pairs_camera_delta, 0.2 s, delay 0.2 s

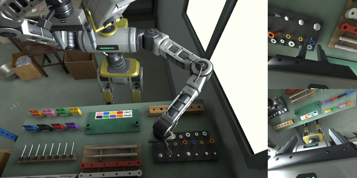R -206 -162 552, 6 59 81, -100 -2 9, 110. L 127 274 766, 6 59 81, -100 7 3, 32. Base. Camera 881, -6 -59 -81

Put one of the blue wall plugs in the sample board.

R: position x=+0 y=+0 z=+0 | L: position x=+2 y=+12 z=+15 | base forward=+0 left=+0 turn_left=+0.0
